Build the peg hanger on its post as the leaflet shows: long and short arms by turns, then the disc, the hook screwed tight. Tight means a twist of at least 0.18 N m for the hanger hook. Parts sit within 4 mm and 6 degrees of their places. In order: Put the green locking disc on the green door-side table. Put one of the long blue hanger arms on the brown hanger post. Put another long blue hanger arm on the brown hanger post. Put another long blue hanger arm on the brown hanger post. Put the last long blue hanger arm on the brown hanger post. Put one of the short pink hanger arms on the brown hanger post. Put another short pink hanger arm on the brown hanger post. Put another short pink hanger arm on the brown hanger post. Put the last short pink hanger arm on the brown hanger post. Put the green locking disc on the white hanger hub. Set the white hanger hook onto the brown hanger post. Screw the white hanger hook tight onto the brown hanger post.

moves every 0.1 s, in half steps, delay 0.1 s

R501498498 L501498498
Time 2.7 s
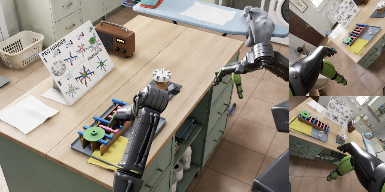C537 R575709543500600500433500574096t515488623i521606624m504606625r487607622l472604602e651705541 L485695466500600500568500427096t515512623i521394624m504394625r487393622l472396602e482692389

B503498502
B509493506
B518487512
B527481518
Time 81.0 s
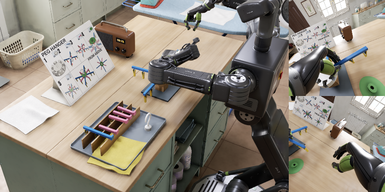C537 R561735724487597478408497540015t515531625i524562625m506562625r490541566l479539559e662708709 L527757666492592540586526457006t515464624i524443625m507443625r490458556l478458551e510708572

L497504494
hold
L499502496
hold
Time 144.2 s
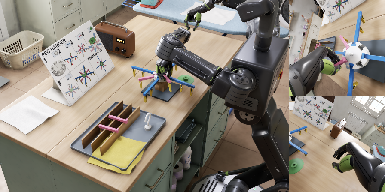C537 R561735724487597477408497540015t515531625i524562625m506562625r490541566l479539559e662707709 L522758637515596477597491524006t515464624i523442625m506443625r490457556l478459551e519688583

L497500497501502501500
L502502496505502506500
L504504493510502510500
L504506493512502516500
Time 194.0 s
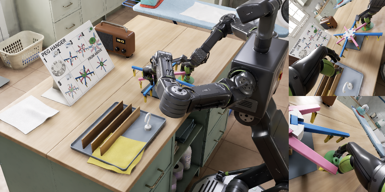C537 R552785676500600500470500595021t515528624i524562625m506565625r490541565l479539558e609720707 L507739594500600501534501406022t515472625i524435626m506434625r490460566l479461559e520687495

R503496500t501515496i499493498m499493498r500500497l501501497
R503492500m499492497r499500497
R506486500l500500498
R510482502t501516495i498493498r500500497l500500498
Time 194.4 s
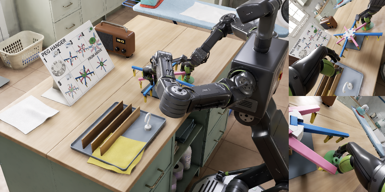C537 R552784676500600500470500596020t515529624i524562625m506565625r490541561l479540555e609719707 L507739594500600501534501406022t515472625i524435626m506434625r490460566l479461559e520687495

R514480503l500500498
R517482503i498492498m500492497r500501497l500501498
R515484505t501517495l500501498
R515484505
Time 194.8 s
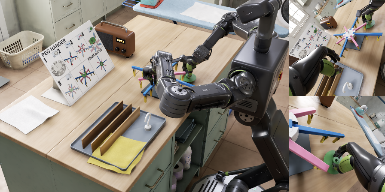C537 R555781676500600500470500595020t515529624i523563625m506565625r490541558l479540553e612718708 L507739594500600501534501406022t515472625i524435626m506434625r490460566l479461559e520687495

R513486505r500501498l500501499
R508490503
hold
R503498500
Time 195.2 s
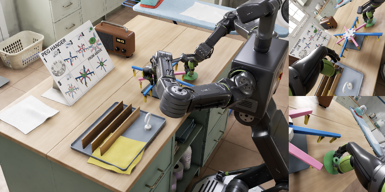C537 R557779677500600500470500595020t515529624i523563626m506565625r490542556l478541551e614716709 L507739594500600501534501406022t515472625i524435626m506434625r490460566l479461559e520687495

R503498500
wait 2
R503492500
R503484500
R501474499
R503464497
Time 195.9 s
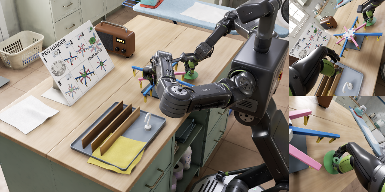C537 R557777678500600500470500595020t515529624i523563626m506565625r490542556l478542551e615715709 L507739594500600501534501406022t515472625i524435626m506434625r490460566l479461559e520687495

R504448499e500458503
R507438499e501444501 Le499502501
R508434500i499491497m500491497r499501499e506438500
R508436500e506432497
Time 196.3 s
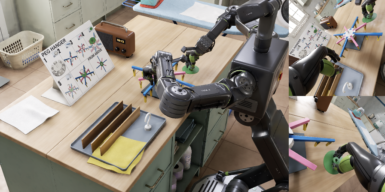C537 R558767677500600500470500596020t515529624i523562626m506565625r490542556l478542551e615708709 L507739594500600501534501406022t515472625i524435626m506434625r490460566l479461559e520687495

R503438497e504436496
R497440494500496500500
R483448485500488500500t500514496i499494498m500493497
R470456477500482500500
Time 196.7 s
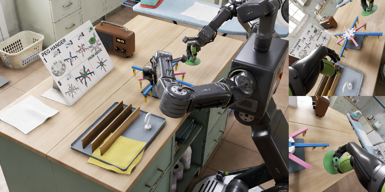C537 R558754677500600500469500595019t515529624i524562625m506565625r489543556l478542551e616695709 L507739594500600501534501406022t515472625i524435626m506434625r490460566l479461559e520687495

R457472472500478500500
R450486470501474501500
R447494470501472501500
R447496470500472500500
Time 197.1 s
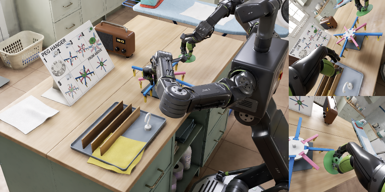C537 R549748671500600500454500589020t515529624i524562625m506565625r489543556l478542551e611691706 L507739594500600501534501406022t515472625i524435626m506434625r490460566l479461559e520687495

R447494470499472501500i498493498m500492497e469492485
R447494470500472503500t501516495i498492497m500491497
R449496469500472503500t501518494i498491497m500490496
R451498466500472503500t501520494i499490497
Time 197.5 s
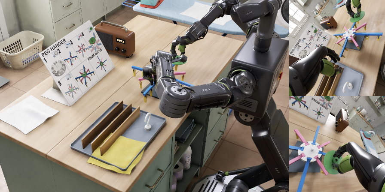C537 R537747665500600500436499577020t515529624i523562625m506565625r489543556l478542551e603690703 L507739594500600501534501406022t515472625i524435626m506434625r490460566l479461559e520687495

R451496466500472503500e471514486
R451494466499472501500
R453496468499474501500m499490496
R457500472500476503500t502518494i498492497
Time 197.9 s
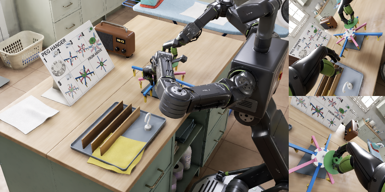C537 R525747657499600500422499562019t515529624i524562625m507565625r489543556l478542551e597692699 L507739593500600501534501406022t515472625i524435626m506434625r490460566l479461559e520687494

R469510479501484501500t502520494i498491497
R483518488500490500500
R494518497t501517495i499493498m500491497
R500510500t501513496i499495498m500493497
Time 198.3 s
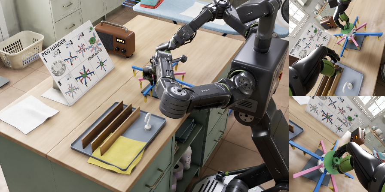C537 R518749652499600500414499551019t515529624i524561625m506565625r489543556l478542551e592694697 L507739593500600501534501406022t515472625i524435626m506434625r490460566l479461559e520687494

R503504500500500503500
R503500500i498494498
hold
hold
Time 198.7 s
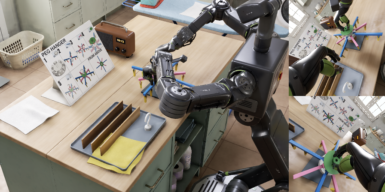C537 R517751652498600500414498551019t515529624i524562625m506565625r489543556l478542551e592695697 L507739593500600501534501406022t515472625i524435626m506434625r490460566l479461559e520687494

R504500502500500497500
R506502500
R506502500
hold
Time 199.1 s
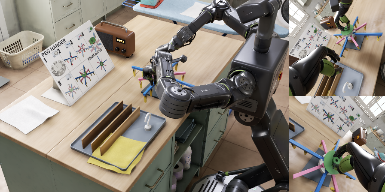C537 R518751652500600500414500551020t515529624i523562625m506565625r489543556l478542551e591695697 L507739593500600501534501406022t515472625i524435626m506434625r490460566l479461559e520687494

R503500500
hold
hold
R501498501
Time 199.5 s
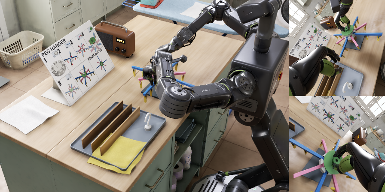C537 R518752652500600500414500550020t515529624i523562625m506565625r489543556l478542551e591695697 L507739593500600501534501406022t515472625i524435626m506434625r490460566l479461559e520687494

hold
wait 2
R504498502
R504500502499498499500
hold
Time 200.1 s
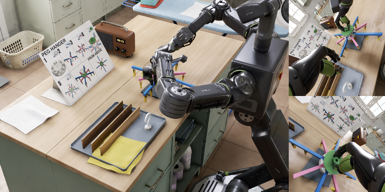C537 R518752652500600500414500550020t515529624i523562625m506565625r489543556l478542551e591695697 L507739593500600501534501406022t515472625i524435626m506434625r490460566l479461559e520687494

R503500503
R503500500
R503502500
hold
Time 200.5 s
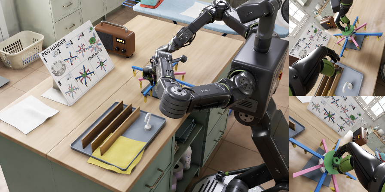C537 R518752652500600499413501550020t515529624i523562625m506565625r489543556l478542551e592695697 L507739593500600501534501406022t515472625i524435626m506434625r490460566l479461559e520687494

R504502502
R504504502
R503506503t499515496m500492498
R503506503t499514496m501493498
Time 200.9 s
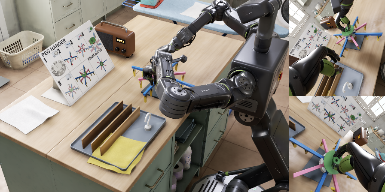C537 R518753652500600499413500550020t516529624i523562625m506565625r489543556l478542551e592696697 L507739593500600501534501406022t515472625i524435626m506434625r490460566l479461559e520687494

R503504500
R503506500
R504510502
R504510502
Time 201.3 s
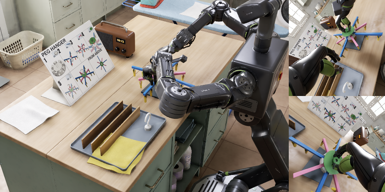C537 R518755652500600499413501550020t515529624i523562625m507565625r489543556l478542551e591697697 L507739593500600501534501406022t515472625i524435626m506434625r490460566l479461559e520687495

R503510503
R503508503
R503506503
R503506500
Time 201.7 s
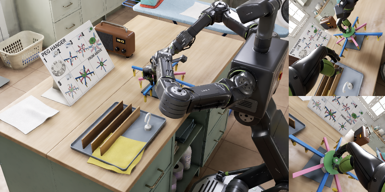C537 R518757652500600499413501550020t515529624i523562625m507565625r489543556l478542551e591698697 L507739593500600501534501406022t515472625i524435626m506434625r490460566l479461559e520687494

R503508500t500516496i499493498m499491497
Rt500517495i499492497m499491496
R504502502i499492498
R503502503t501519494i499492497m500490496
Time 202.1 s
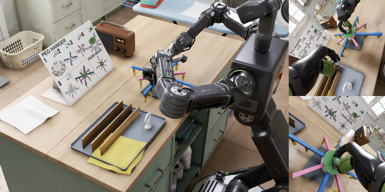C537 R518759652500600500413501550020t515529624i524562625m506565625r489543556l478542551e591699697 L507739593500600501534501406022t515472625i524435626m506434625r490460566l479461559e520687494

R503504503t501520494
R504498502i498492497
hold
hold
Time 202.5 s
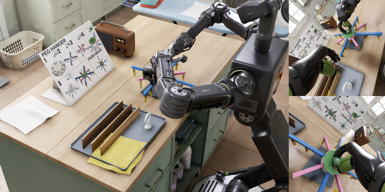C537 R518759652500600499413501550019t515529624i524562625m507565625r489543556l478542551e591699697 L507739593500600501534501406022t515472625i524435626m506434625r490460566l479461559e520687495

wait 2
R503498503
Rt500512497i499495499m500493498
Rt500502500i500499500m500499500
Rt500498500i500502500m500502500
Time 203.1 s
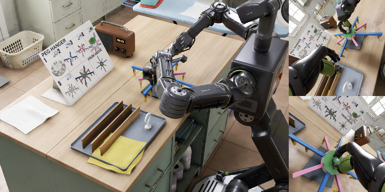C537 R518759652500600499413501550019t515529624i523562625m507565625r489543556l478542551e591699697 L507739593500600501534501406022t515472625i524435626m506434625r490460566l479461559e520687495

Rt500497500i500504500m500504500
Rt500493500i500508500m500508500r500499501l500499501
Rt499492500i500509500r500499502l500499504
Rt499492500r500498506l500499503
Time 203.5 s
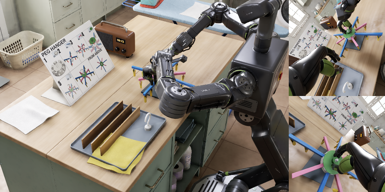C537 R518759652500600500413501550028t516525624i524567625m507569625r489543556l478541551e591699697 L507739593500600501534501406022t515472625i524435626m506434625r490460566l479461559e520687495

R503498500t499494499r500499504l501498506
Rl501500503
Rt500501500r501498503l500500503
Rr501498503l500500502
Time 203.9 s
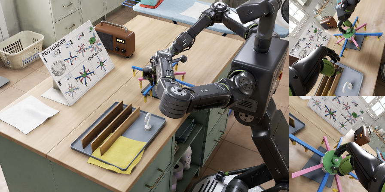C537 R518759653500600500413501550041t515517624i524573625m507573625r490541561l478539556e591699697 L507739593500600501534501406022t515472625i524435626m506434625r490460566l479461559e520687494

Rt500503500l501499502
Rt500502500r500501503l501499502
Rr500501501
Rr500501501
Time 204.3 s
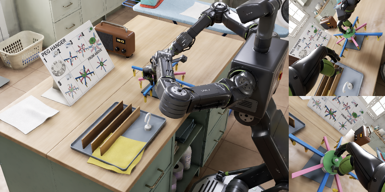C537 R518759652500600500413501550039t515520624i524573625m507573625r491539565l479539559e591699697 L507739593500600501534501406022t515472625i524435626m506434625r490460566l479461559e520687494

R503496500r500501501
R503488500
R503478500
R503464500
R510456507499500501500
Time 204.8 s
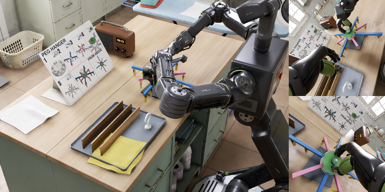C537 R518757652500600499413500550038t515520624i524573625m507574625r491540566l479539560e591698697 L507739593500600501534501406022t515472625i524435626m506434625r490460566l479461559e520687494

R522454526494498505500
R531460545490496510500
R541478558488496511500
R545492565486494511500
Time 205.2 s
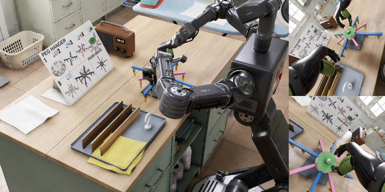C537 R521748657496600496413499549038t515520624i524573625m507574625r491540566l479539560e600695702 L507739593500600501534501406022t515472625i524435626m506434625r490460566l479461559e520687494

R546498566484494512500
R545498568484494512500
R545500565486494511500
R545502565486494511500
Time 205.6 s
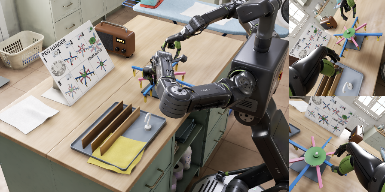C537 R530747671488598484411496545038t515520624i524573625m507574625r491540566l479539560e622700711 L507739594500600501534501406022t515472625i524435626m506434625r490460566l479461559e520687494

R545502562483494511500
R544500561483494511500
R544498561484494512500
R544500561484494509500
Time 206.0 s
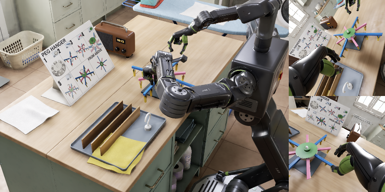C537 R539747685481594472409494541038t515520624i524573625m507574625r491540566l479539560e644705712 L507739594500600501534501406022t515472625i524435626m506434625r490460566l479461559e520687494

R537498556486494508500
R530496549488494508500
R524496540490496507500
R519496529491496505500
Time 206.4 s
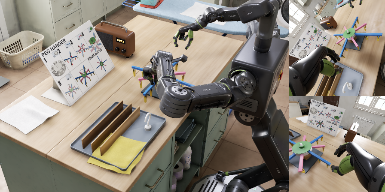C537 R547747697476589461408492538038t515520624i524573625m507574625r491540566l479539560e657707710 L507739594500600501534501406022t515472625i524435626m506434625r490460566l479461559e520687495

R514498517
R508500509499500501500
R504500502499500501500
R501498499
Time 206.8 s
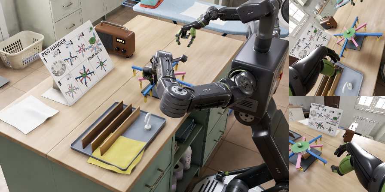C537 R549747701475587457407491537038t515520624i524573625m507574625r491540566l479539560e661708709 L507739594500600501534501406022t515472625i524435626m506434625r490460566l479461559e520687495

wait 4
R500498497
hold
hold
L500500494500498500500
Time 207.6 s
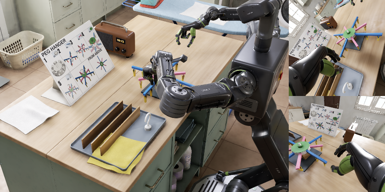C537 R549747701474586457407491537038t515520624i524573625m507574625r491540566l479539560e661708709 L507739594500600501534501406022t515472625i524435626m506434625r490460566l479461559e520687495

L497502491500494500500
L496504487500490500500
L496506482500484500500m500501500
L492508474500478500500
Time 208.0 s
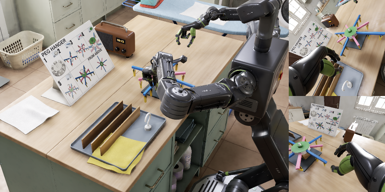C537 R549747701474586457407491537038t515520624i524573625m507574625r491540566l479539560e661708709 L506740592500600501540501408022t515472625i524435626m506434625r490460566l479461559e520688494

L488510470500474500500
L487512469500472500500
L488512470500472500500t500499500i500501500
L488514470500472500500
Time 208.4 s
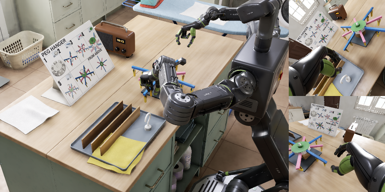C537 R549747701474586457407491537038t515520624i524573625m507574625r491540566l479539560e661708709 L504742587500600501555501416022t515472625i524435626m506435625r490460566l479461559e522691490

L489514471500472500500t500498500
L489512471500470500500t500499500m500501500
L491514470500472500500t500499500i500501500m500500501
L491518467500472500500m500501500
